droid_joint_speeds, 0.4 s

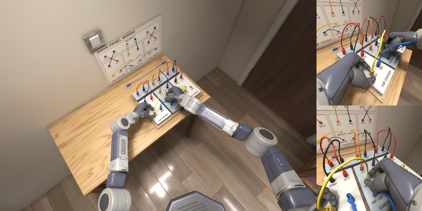R joints 11 64 -72 46 34 -38 82, 746 -39 61, 26 51 -82, 91 -42 3, 0, tips 17 40 123, 16 60 126, 7 45 63, -10 43 56, -22 42 51. L joints 20 62 -60 38 94 -49 -7, 682 62 57, -16 -62 -77, -97 26 -1, 7, tips 18 -32 124, 16 -64 125, 6 -44 65, -10 -42 58, -22 -41 53. Torso joints 553. Base. Camera 272 141 957, 44 -12 -89, -32 -95 -3

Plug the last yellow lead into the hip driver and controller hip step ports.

[0.00, 0.00, 0.00, 0.00, 0.00, 0.00, 0.00, 1.00, 0.000, 0.000, 0.000, 0.000, 0.000, 0.000, 0.000, 0.000, 0.000, 0.000, 0.000, 0.000, 0.000, 0.000, 0.000, 0.10, 0.04, -0.20, 0.31, -0.31, 0.12, 0.57, 0.92, -0.003, -0.003, 0.000, 0.000, 0.004, 0.000, 0.000, 0.001, 0.011, 0.000, 0.002, 0.010, 0.001, 0.004, 0.010, 0.000, 0.000, 0.000, 0.000]
